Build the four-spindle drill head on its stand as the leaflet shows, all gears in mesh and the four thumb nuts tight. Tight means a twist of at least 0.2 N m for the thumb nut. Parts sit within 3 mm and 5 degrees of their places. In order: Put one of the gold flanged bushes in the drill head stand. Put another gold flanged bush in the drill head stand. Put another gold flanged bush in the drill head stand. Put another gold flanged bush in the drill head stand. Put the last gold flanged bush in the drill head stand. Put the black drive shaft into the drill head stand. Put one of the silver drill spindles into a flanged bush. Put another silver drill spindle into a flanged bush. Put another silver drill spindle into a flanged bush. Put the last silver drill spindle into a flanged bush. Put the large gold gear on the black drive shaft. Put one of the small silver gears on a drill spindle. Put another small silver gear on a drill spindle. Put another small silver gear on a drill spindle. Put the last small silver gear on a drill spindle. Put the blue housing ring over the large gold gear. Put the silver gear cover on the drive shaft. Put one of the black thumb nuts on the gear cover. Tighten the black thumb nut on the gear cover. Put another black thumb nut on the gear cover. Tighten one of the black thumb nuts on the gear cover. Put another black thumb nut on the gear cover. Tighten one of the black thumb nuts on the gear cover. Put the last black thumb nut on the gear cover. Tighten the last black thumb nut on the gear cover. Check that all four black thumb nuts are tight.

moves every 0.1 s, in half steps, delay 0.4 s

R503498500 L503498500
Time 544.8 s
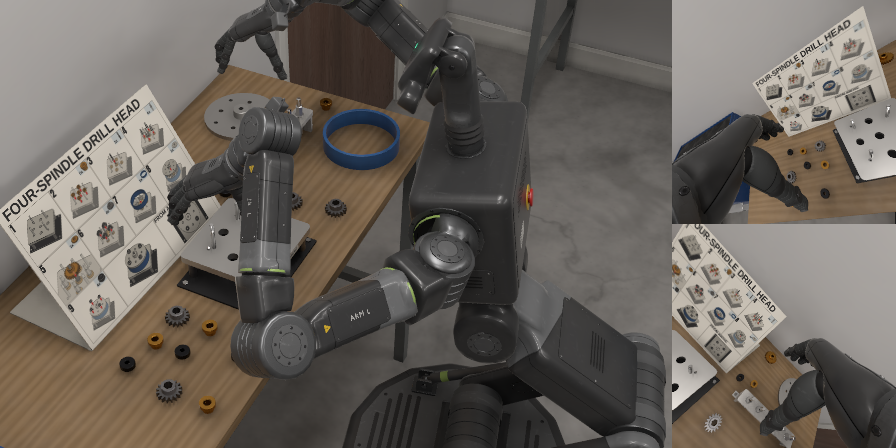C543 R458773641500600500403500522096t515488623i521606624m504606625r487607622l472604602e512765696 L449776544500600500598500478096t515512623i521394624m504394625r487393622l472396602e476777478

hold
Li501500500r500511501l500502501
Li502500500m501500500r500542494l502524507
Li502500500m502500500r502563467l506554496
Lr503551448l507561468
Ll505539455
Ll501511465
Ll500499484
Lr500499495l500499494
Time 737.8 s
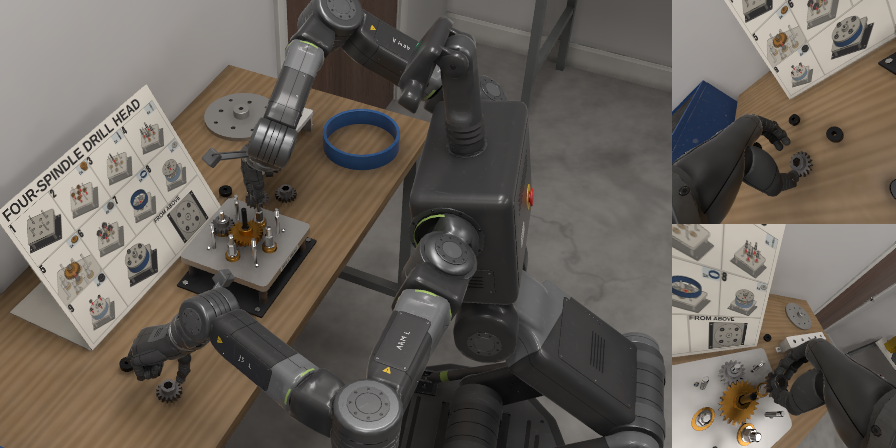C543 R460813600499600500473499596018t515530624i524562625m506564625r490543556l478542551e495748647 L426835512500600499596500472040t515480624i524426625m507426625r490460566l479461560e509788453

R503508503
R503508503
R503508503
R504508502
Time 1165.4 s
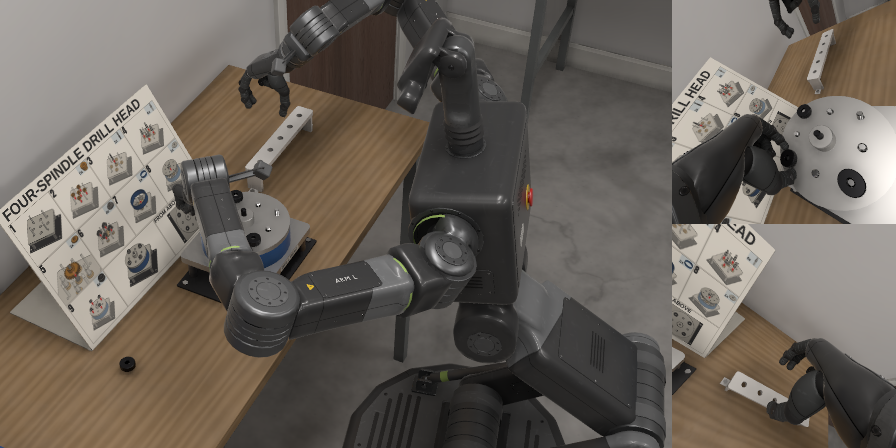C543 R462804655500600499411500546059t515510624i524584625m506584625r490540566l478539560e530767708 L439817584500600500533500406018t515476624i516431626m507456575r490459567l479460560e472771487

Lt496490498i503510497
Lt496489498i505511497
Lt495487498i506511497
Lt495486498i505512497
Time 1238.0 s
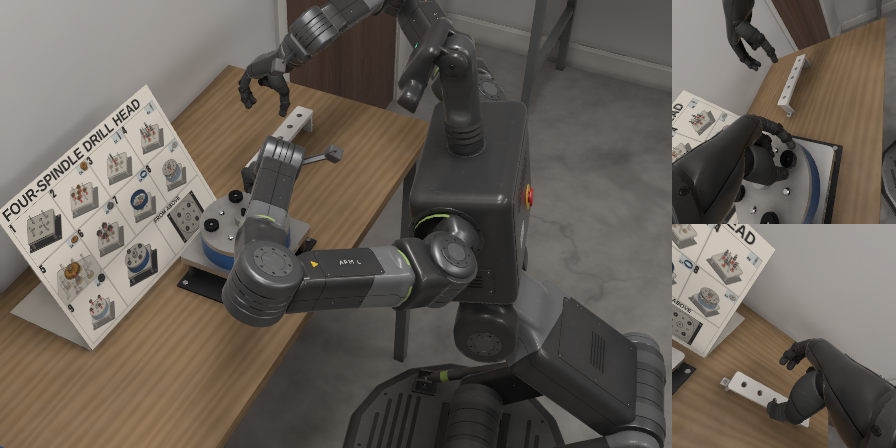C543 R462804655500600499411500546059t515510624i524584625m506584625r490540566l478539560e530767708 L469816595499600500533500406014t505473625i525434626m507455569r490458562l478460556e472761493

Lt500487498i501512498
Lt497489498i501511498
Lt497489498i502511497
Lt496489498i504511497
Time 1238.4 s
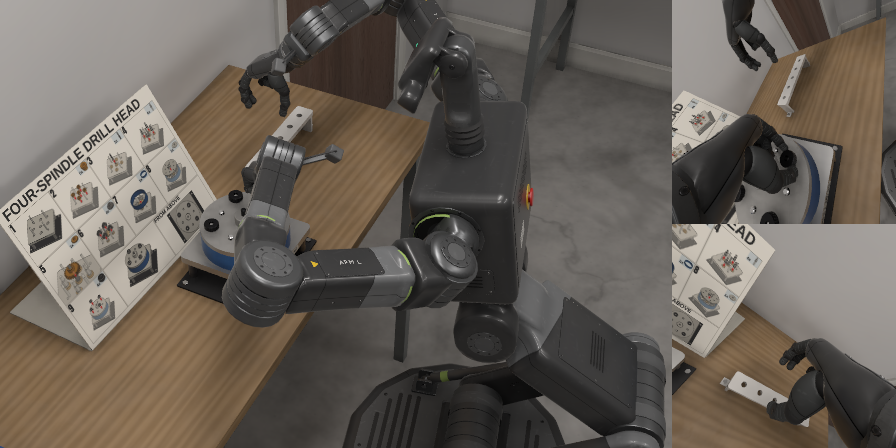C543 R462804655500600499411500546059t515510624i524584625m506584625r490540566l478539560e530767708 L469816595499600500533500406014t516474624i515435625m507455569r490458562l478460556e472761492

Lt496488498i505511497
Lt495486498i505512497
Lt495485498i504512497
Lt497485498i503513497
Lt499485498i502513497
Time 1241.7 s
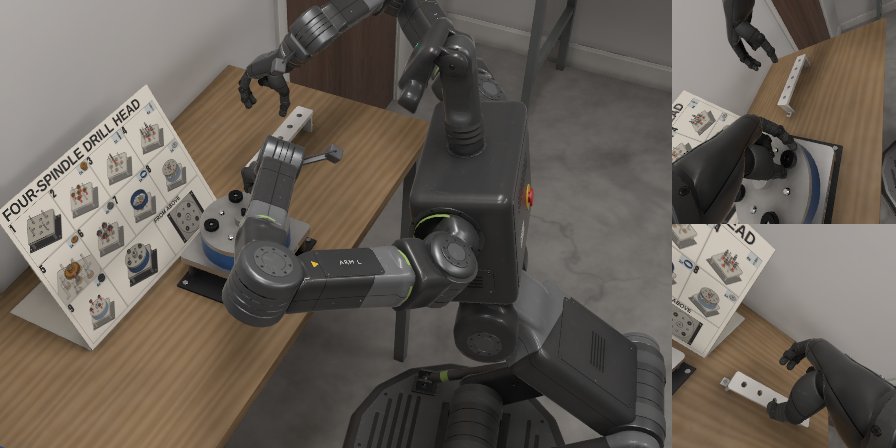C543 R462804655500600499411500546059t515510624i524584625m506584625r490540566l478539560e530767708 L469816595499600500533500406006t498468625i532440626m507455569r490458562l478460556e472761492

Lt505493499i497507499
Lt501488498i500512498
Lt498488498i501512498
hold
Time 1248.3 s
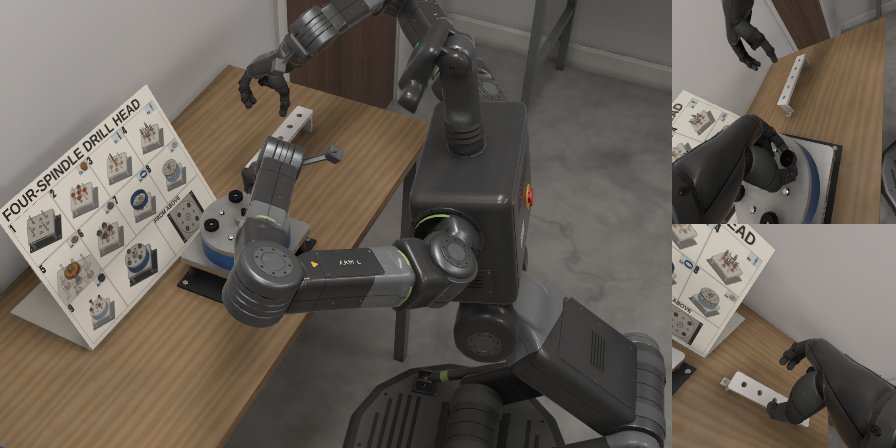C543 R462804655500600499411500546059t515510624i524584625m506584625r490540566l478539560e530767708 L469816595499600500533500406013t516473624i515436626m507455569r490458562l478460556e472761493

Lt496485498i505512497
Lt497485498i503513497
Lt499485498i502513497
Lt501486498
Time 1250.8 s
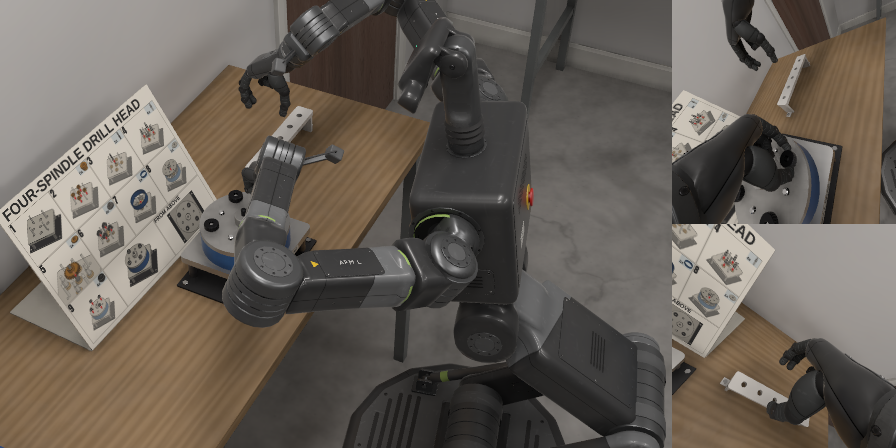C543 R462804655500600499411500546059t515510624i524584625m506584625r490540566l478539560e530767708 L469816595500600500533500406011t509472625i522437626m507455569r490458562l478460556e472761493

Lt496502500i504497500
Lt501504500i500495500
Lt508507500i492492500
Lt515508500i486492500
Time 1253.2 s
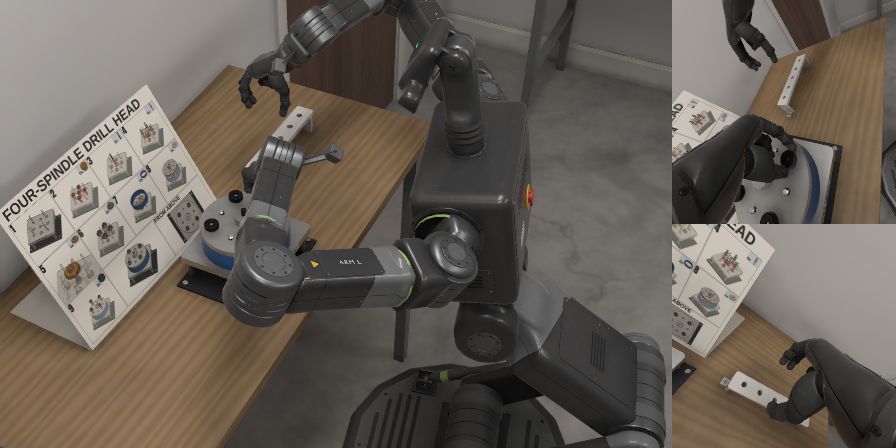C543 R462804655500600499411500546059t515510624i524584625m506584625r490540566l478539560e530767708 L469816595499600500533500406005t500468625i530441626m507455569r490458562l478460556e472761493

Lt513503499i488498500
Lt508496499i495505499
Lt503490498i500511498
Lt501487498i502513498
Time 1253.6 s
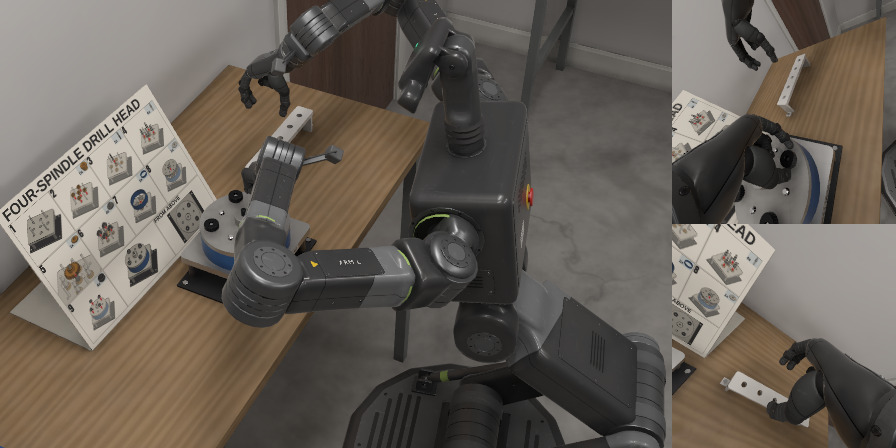C543 R462804655500600499411500546059t515510624i524584625m506584625r490540566l478539560e530767708 L469817595499600500533500406015t507474625i524433626m507455569r490458562l478460556e472761493

Lt498489498
Lt497489498
Lt496489498i503511497
Lt496488498i504511497
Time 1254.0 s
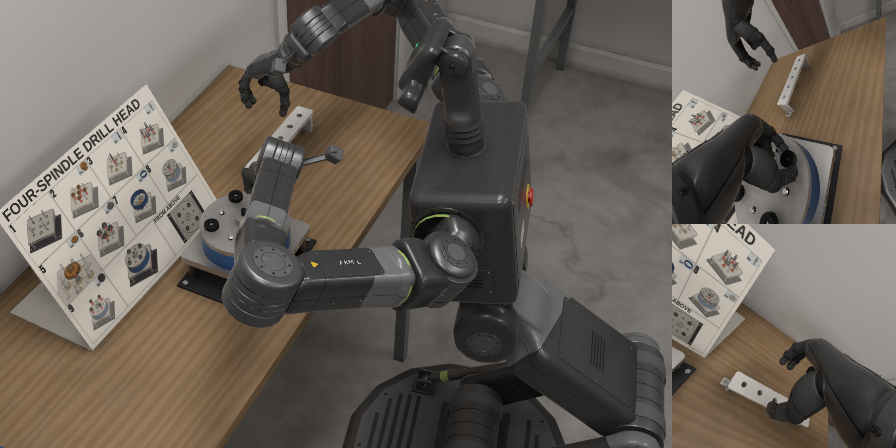C543 R462804655500600499411500546059t515510624i524584625m506584625r490540566l478539560e530767708 L469817594499600500533500406013t517473624i516435625m507455569r490458562l478460556e472761493

Lt495487498i505512497
Lt495485498i504512497
Lt496485498i503513497
Lt498484498i502513497
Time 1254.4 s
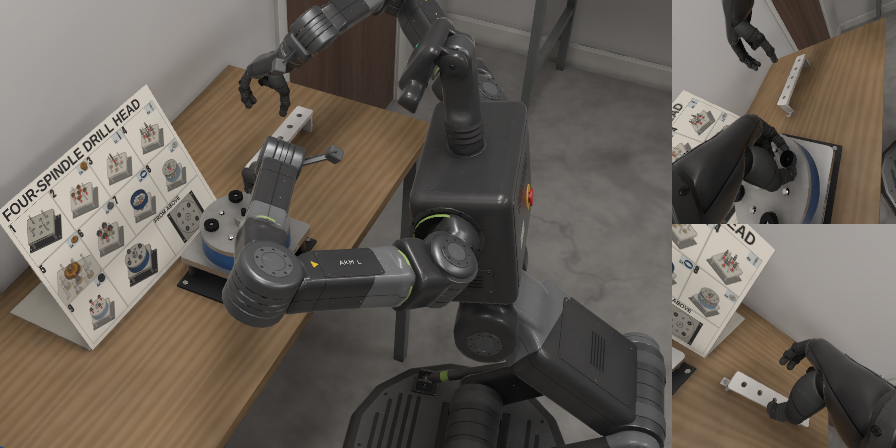C543 R462804655499600499411500546059t515510624i524584625m506584625r490540566l478539560e530767708 L469816595499600500533501406012t514473625i517436626m507455569r490458562l478460556e472761492

hold
Lt497497499i504501499
Lt495501500i504498500
Lt496502500i504497500
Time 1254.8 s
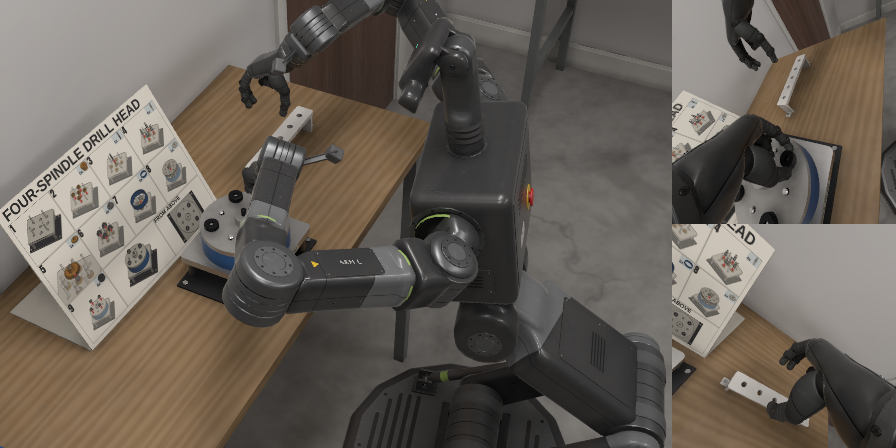C543 R462804655499600499411500546059t515510624i524584625m506584625r490540566l478539560e530767708 L469816595499600500533500406007t504469625i526439626m507455569r490458562l478460556e472761493

Lt501505500i498494500
Lt510507500i491492500
Lt516508500i485492500
Lt515506499i486495500
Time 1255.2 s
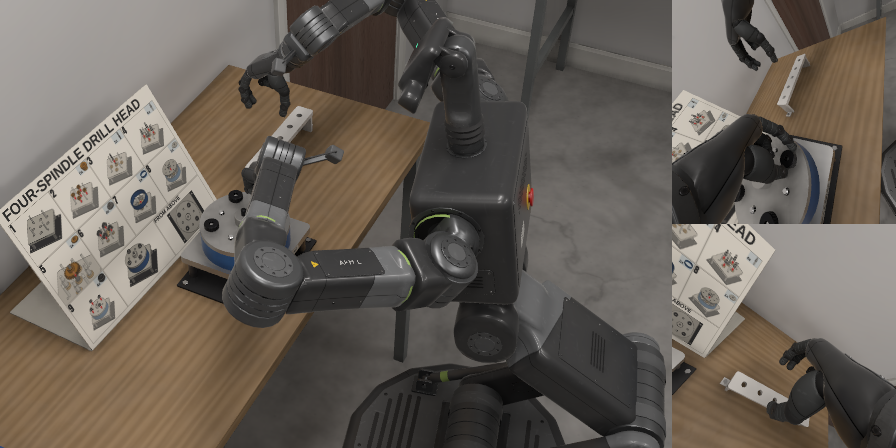C543 R462804655500600499411500546059t515510624i524584625m506584625r490540566l478539560e530767708 L469817594499600500533500406005t499468625i531440625m507455569r490458562l478460556e472761493

Lt509499499i492502500
Lt504492499i498509499
Lt501487498i501513498
Lt498488498i502512498
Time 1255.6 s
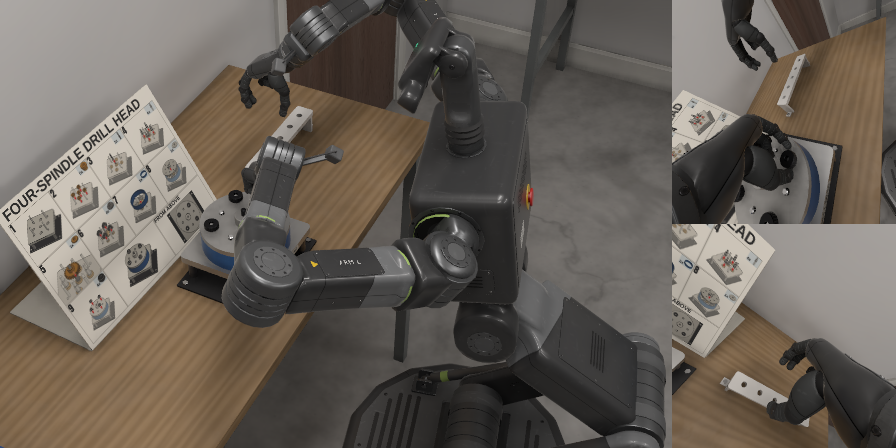C543 R462804655500600499411500546059t515510624i524584625m506584625r490540566l478539560e530767708 L469817595499600500533500406017t511475625i520431626m507455569r490458562l478460556e472761493

Li502511497
Lt497489498i503511497
Lt497488497i504511496
Lt496487498i505511497
Lt495486498i505512497
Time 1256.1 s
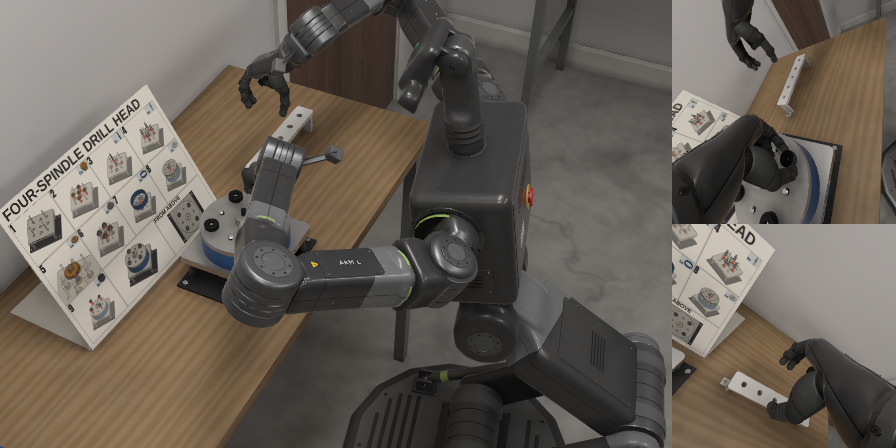C543 R462804655500600499411500546059t515510624i524584625m506584625r490540566l478539560e530767708 L469817594499600500533500406013t516473625i515436626m507455569r490458562l478460556e472761492

Lt496485498i504513497
Lt497485498i502513497
Lt500485498i500513497
Lt497496500i503502500
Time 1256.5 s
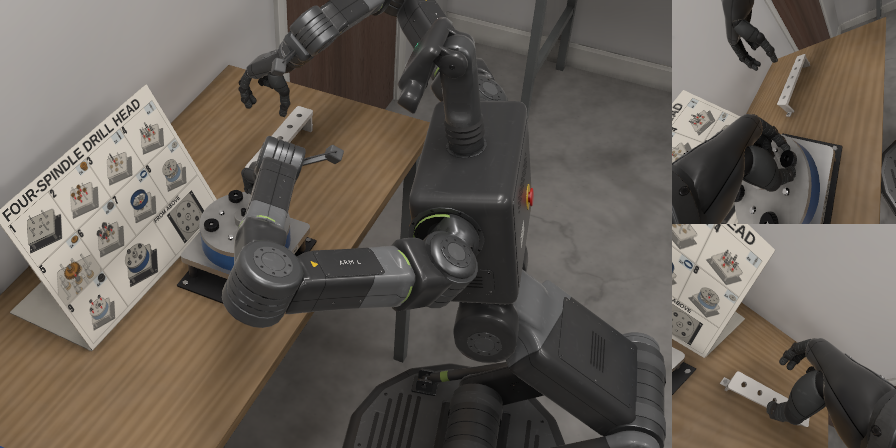C543 R462804655500600499411500546059t515510624i524584625m506584625r490540566l478539560e530767708 L469817595500600500533500406012t512473625i520437626m507455569r490458562l478460556e472761492

Lt496499500i504499500
Lt495501500i504498500
Lt499503499i501496499
Lt506507500i494493500
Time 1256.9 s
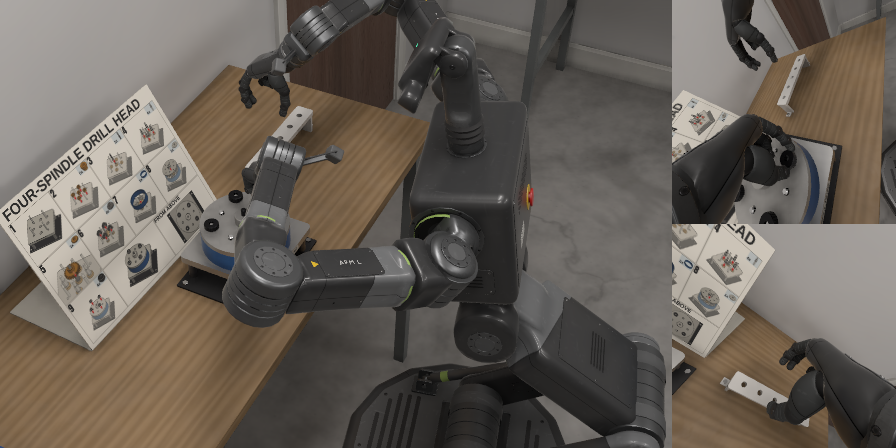C543 R462804655499600499411500546059t515510624i524584625m506584625r490540566l478539560e530767708 L469816594499600500533500406005t503468625i528441626m507455569r490458562l478460556e472761493

Lt514509500i487492500
Lt516507500i484494500
Lt512502499i489499499
Lt506495499i496506499
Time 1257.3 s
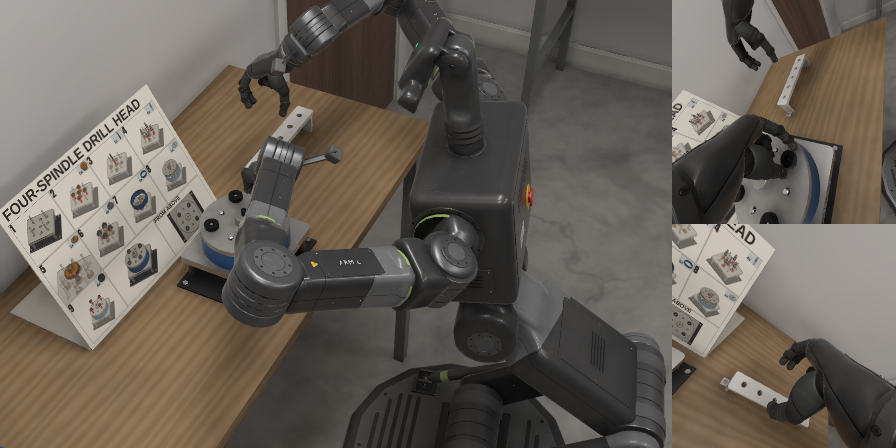C543 R462804655500600499411500546059t515510624i524584625m506584625r490540566l478539560e530767708 L469817595499600500533500406006t498468625i532440626m507455569r490458562l478460556e472761493

Lt502489498i501511498
Lt501487498i502512498
Lt498489498
Lt497489498i502510498
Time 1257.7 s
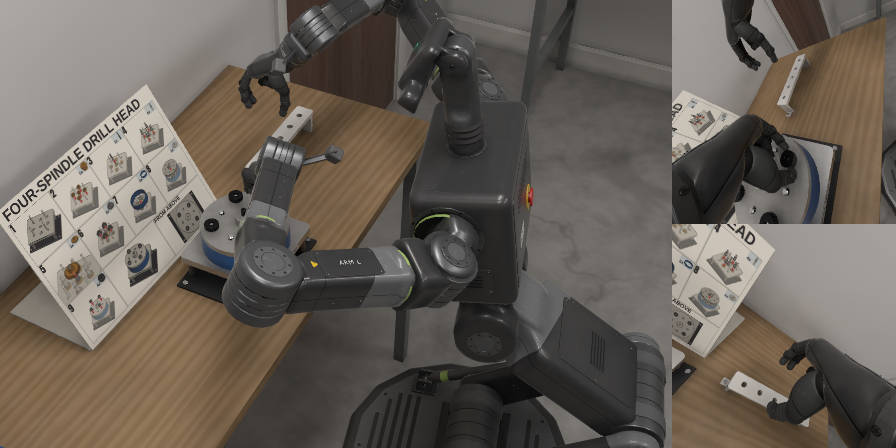C543 R462804655500600499411500546059t515510624i524584625m506584625r490540566l478539560e530767708 L469817595499600500533500406018t515476625i516432625m507455569r490458562l478460556e472761493

Lt496489497i503511497
Lt496488497i505511497
Lt495487498i505512497
Lt496486498i505513497
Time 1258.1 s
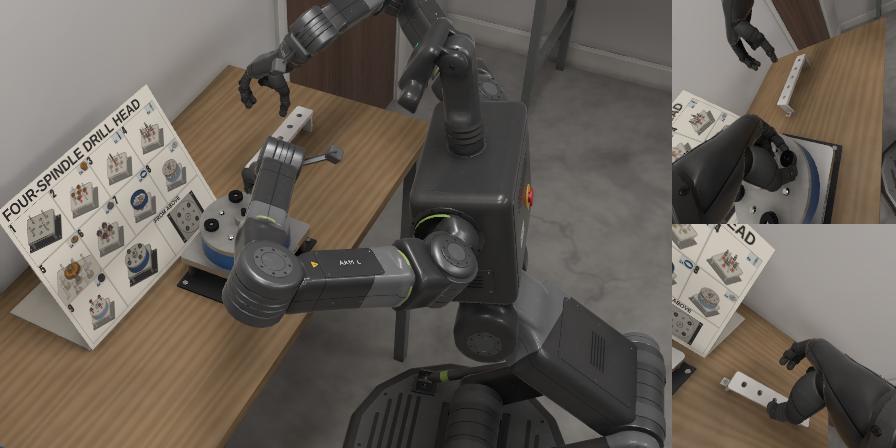C543 R462804655500600499411500546059t515510624i524584625m506584625r490540566l478539560e530767708 L469816594499600500533500406012t515473625i516436625m507455569r490458562l478460556e472761492

Lt497485498i503513497
Lt498484498i501513497
Li499512497
Lt496498500i503501500
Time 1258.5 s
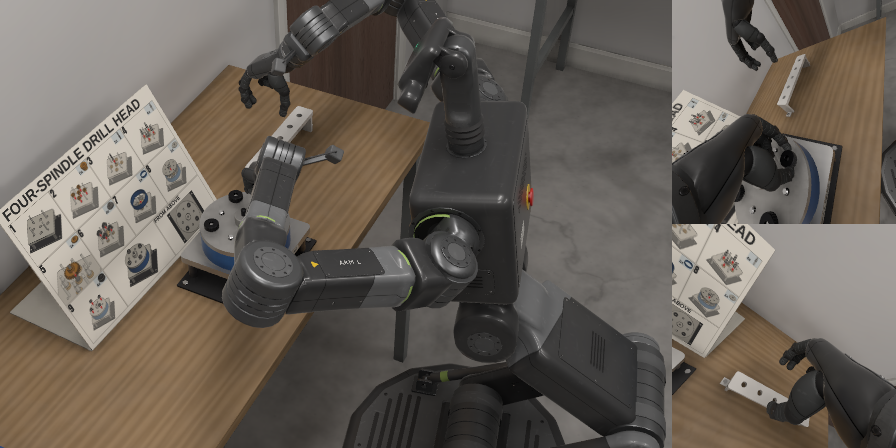C543 R462804655500600499411500546059t515510624i524584625m506584625r490540566l478539560e530767708 L469816595500600500533501406011t509472625i522437626m507455569r490458562l478460556e472761492

Lt495501500i505498500
Lt497503500i503496500
Lt503506500i497493500
Lt511508500i489492500
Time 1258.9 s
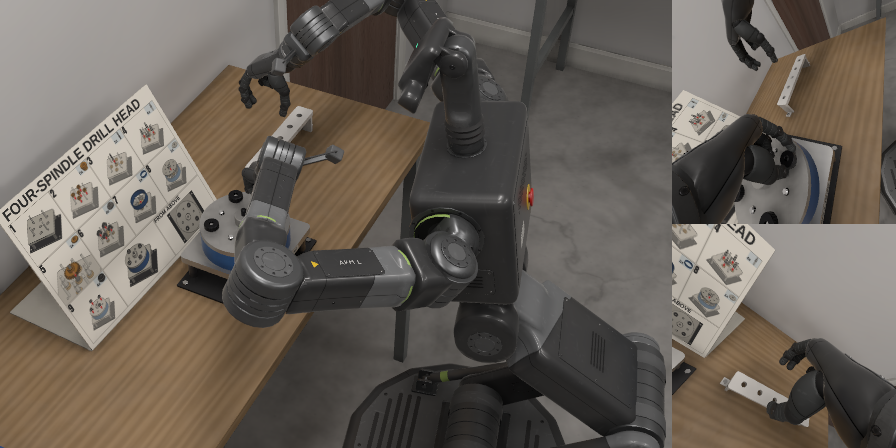C543 R462804655499600499411500546059t515510624i524584625m506584625r490540566l478539560e530767708 L469816594500600500533500406003t501467625i529442626m507455569r490458562l478460556e472761493

Lt516508500i485493500
Lt514504499i487497500
Lt508497499i493503499
Lt503491498i499509498
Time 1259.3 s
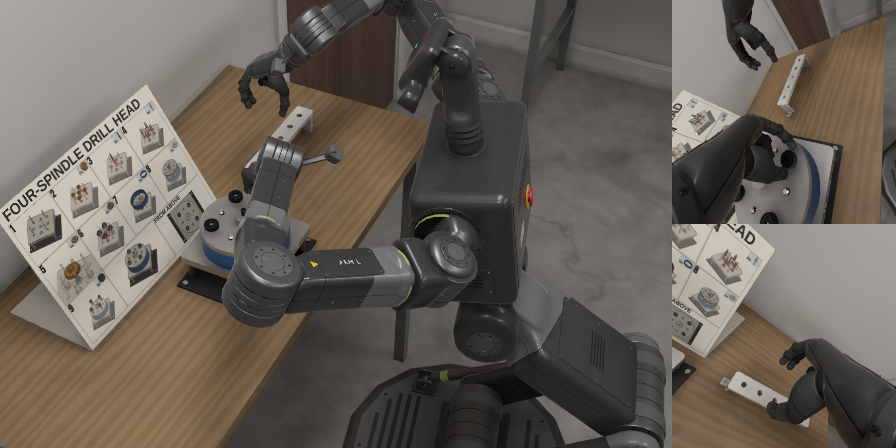C543 R462804655500600499411500546059t515510624i524584625m506584625r490540566l478539560e530767708 L469817595500600500533500406010t501471625i529436626m507455569r490458562l478460556e472761493

Lt501487498i501513498
Lt498489498i502511498
Lt498489498
Lt497489498i503511497
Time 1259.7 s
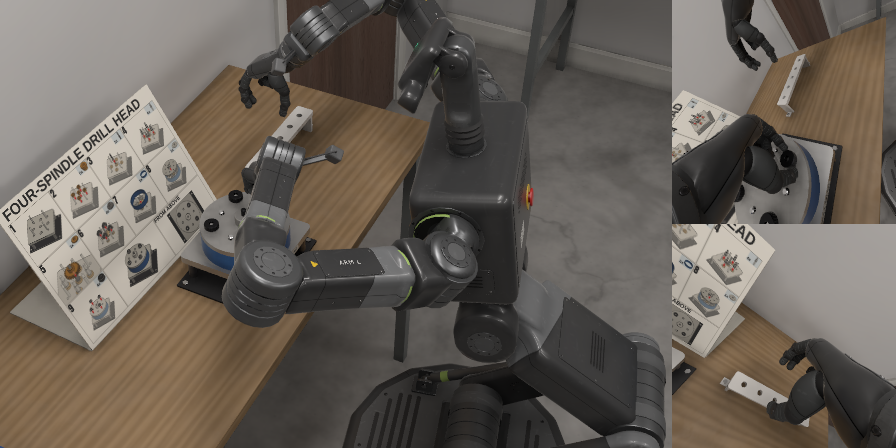C543 R462804655500600499411500546059t515510624i524584625m506584625r490540566l478539560e530767708 L469817595499600500533500406015t516475624i515433625m507455569r490458562l478460556e472761493

Lt496488498i504511497
Lt495487498i505512497
Lt495486498i505512497
Lt496485498i504513497
Lt498485498i503513497
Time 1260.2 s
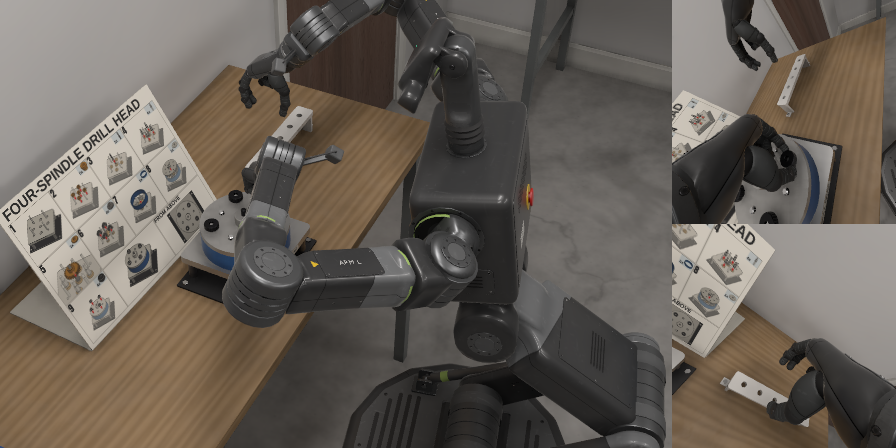C543 R462804655499600499411500546059t515510624i524584625m506584625r490540566l478539560e530767708 L469816595499600500533501406012t514473625i516436626m507455569r490458562l478460556e472761492

Lt501485498i501513497
Lt496497500i503502500
Lt496500500i504499500
Lt496502500i504497500
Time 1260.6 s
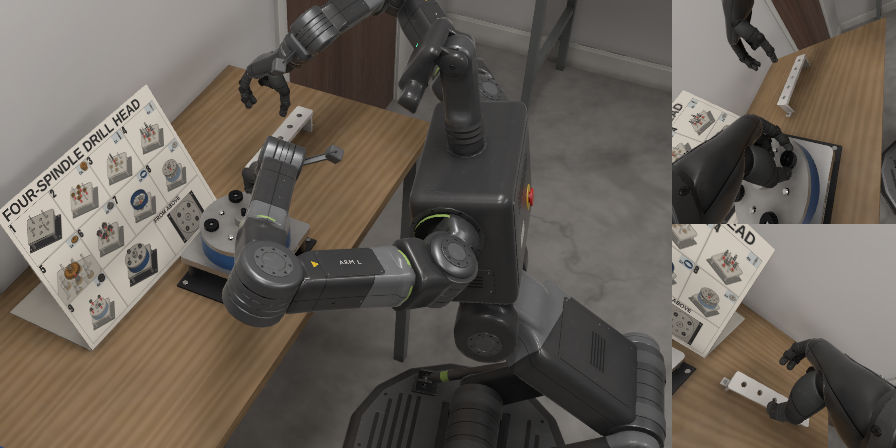C543 R462804655499600499411500546059t515510624i524584625m506584625r490540566l478539560e530767708 L469816595499600500533500406008t505470625i525439626m507455569r490458562l478460556e472761493

Lt500504499i500495499
Lt508507500i493492500
Lt515508500i486492500
Lt516507499i485494500
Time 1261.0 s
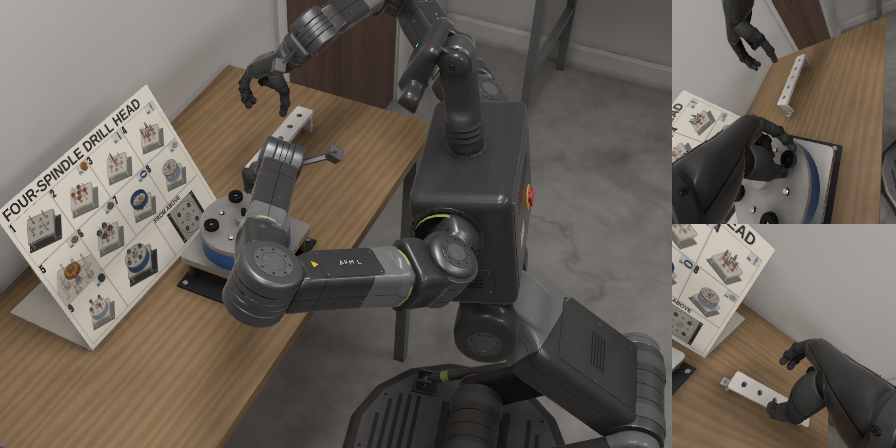C543 R462804655500600499411500546059t515510624i524584625m506584625r490540566l478539560e530767708 L469816595499600500533500406005t499468625i531441626m507455569r490458562l478460556e472761493

Lt510501499i490500500
Lt505494499i497507499
Lt502488498i501513498
Lt499488498i502513498
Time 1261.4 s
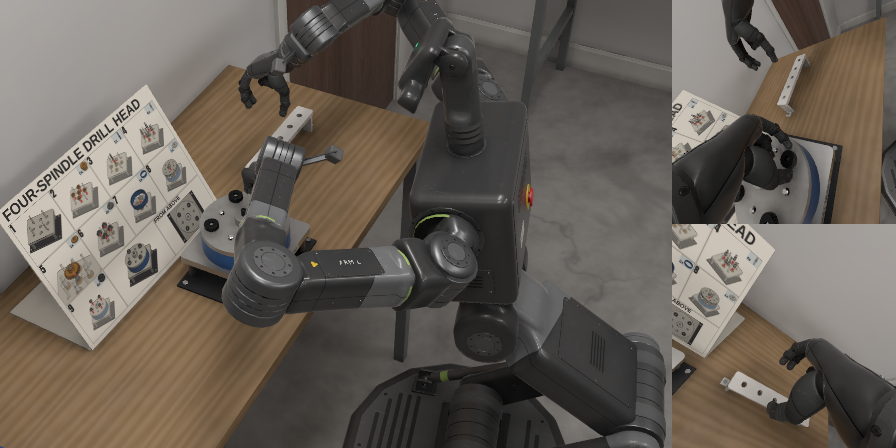C543 R462804655500600499411500546059t515510624i524584625m506584625r490540566l478539560e530767708 L469817595499600500533500406016t509475625i522432626m507455569r490458562l478460556e472761493

Lt498489498
Lt497489498i502511497
Lt496488498i503511497
Lt496487498i505511497
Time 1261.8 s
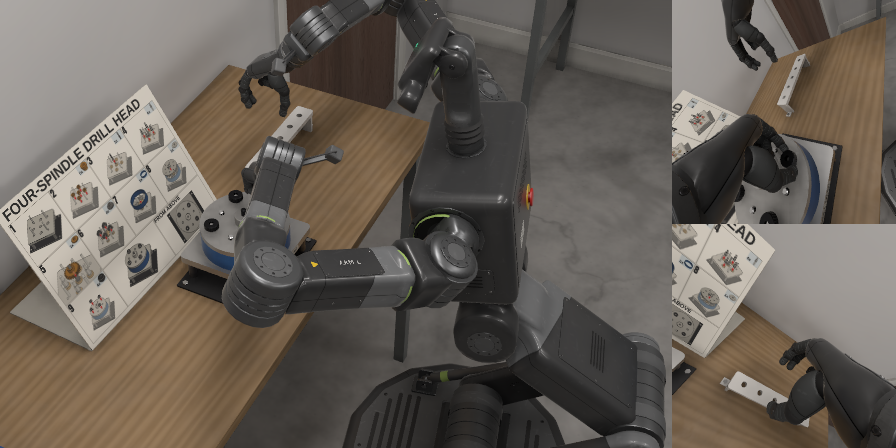C543 R462804655500600499411500546059t515510624i524584625m506584625r490540566l478539560e530767708 L469817594499600500533500406013t516473624i516436625m507455569r490458562l478460556e472761492

L502500499t495486498i505512497
Lt496485497i505513496
Lt497485498i503513497
Lt499485498i501513497
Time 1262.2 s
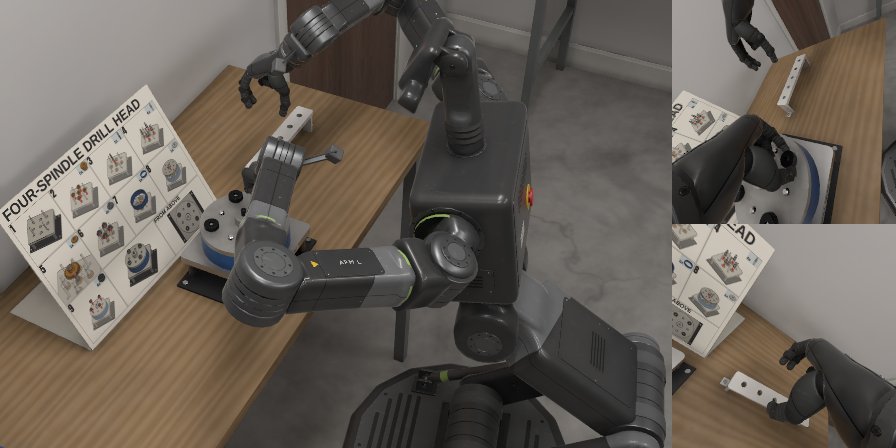C543 R462804655499600499411500546059t515510624i524584625m506584625r490540566l478539560e530767708 L469816595499600500533501406012t513473625i518436626m507455569r490458562l478460556e472761492

Lt496496500i503503500
Lt496499500i503500500
Lt495501500i504497500
Lt499503500i502496500
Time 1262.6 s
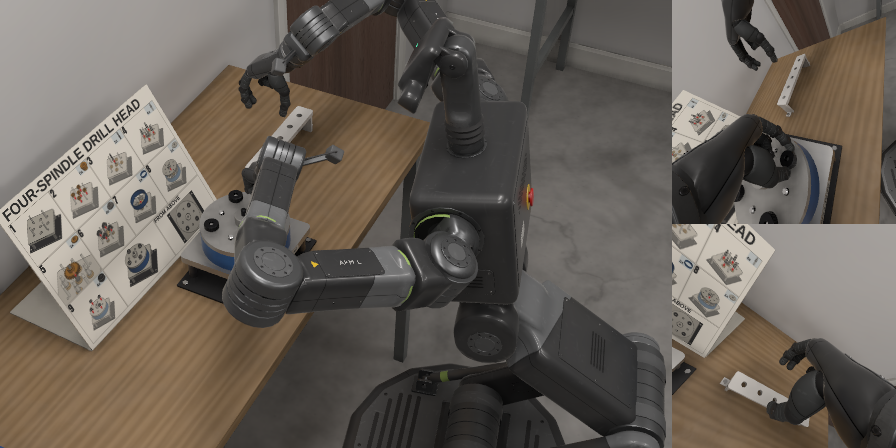C543 R462804655500600499411500546059t515510624i524584625m506584625r490540566l478539560e530767708 L469817594499600500533500406006t504469625i527440626m507455569r490458562l478460556e472761493

Lt505506500i496493500
Lt513508500i488492500
Lt516507500i484494500
Lt513503499i488498499
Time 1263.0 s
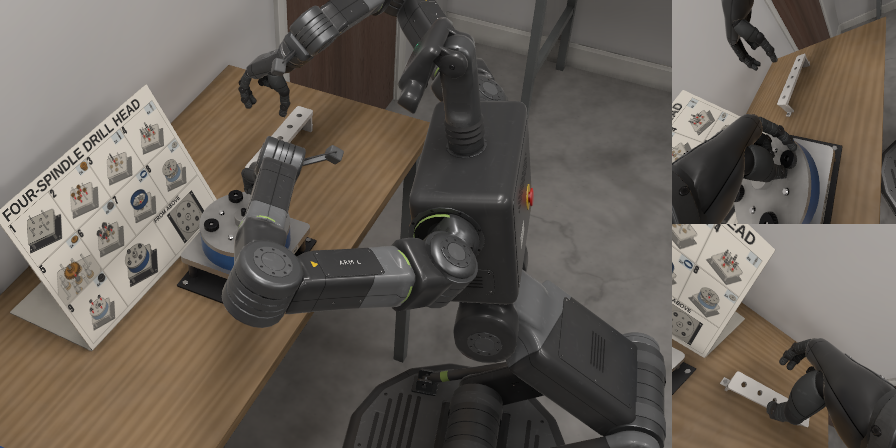C543 R462804655500600499411500546059t515510624i524584625m506584625r490540566l478539560e530767708 L469817595499600500533500406006t498468625i531440626m507455569r490458562l478460556e472761493

Lt507496499i495505499
Lt503490498i500510498
Lt501487498i502513498
Lt498489498
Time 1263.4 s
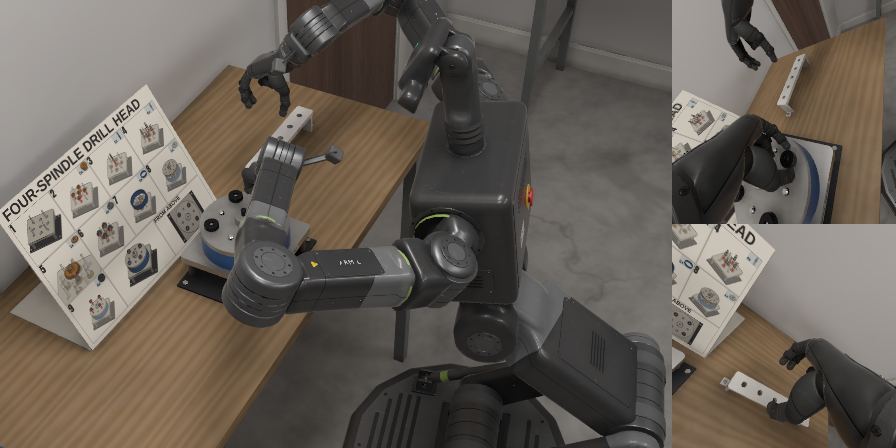C543 R462804655500600499411500546059t515510624i524584625m506584625r490540566l478539560e530767708 L469817595499600500533500406017t513476625i518432626m507455569r490458562l478460556e472761493

Lt497489498
Lt496489497i503511497
Lt496488498i504511497
Lt495487498i505512497
Lt495486498i505512497
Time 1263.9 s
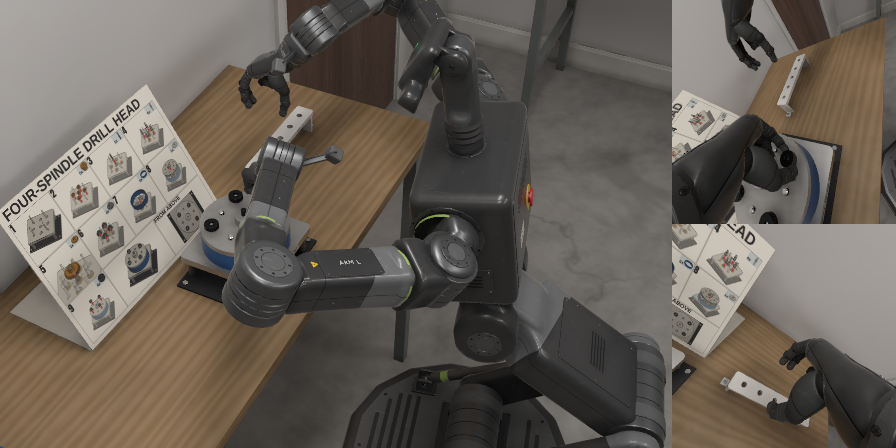C543 R462804655500600499411500546059t515510624i524584625m506584625r490540566l478539560e530767708 L469817595499600500533500406013t516473625i516436626m507455569r490458562l478460556e472761493

Lt496485498i504513497
Lt498485498i502513497
Lt501485498i500512497
Lt496497500i503501500
